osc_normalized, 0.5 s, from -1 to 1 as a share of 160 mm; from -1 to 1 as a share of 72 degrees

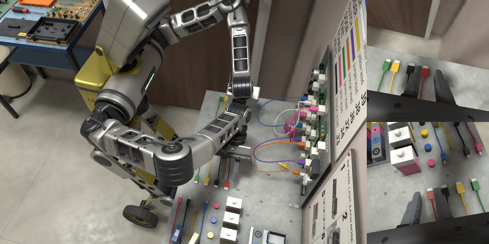R 427 -172 58, 3 -57 -82, -100 -6 0, 24. L 405 172 60, -2 58 -82, 100 4 1, 25. Base. Camera 491 -594 939, -25 54 -81, 94 32 -8

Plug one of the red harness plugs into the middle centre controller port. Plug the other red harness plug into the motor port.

[-0.003, 0.002, -0.024, 0.000, 0.000, 0.000, 0.56, -0.006, 0.002, -0.024, 0.000, 0.000, 0.000, 0.55, 0.000, 0.000, 0.000]
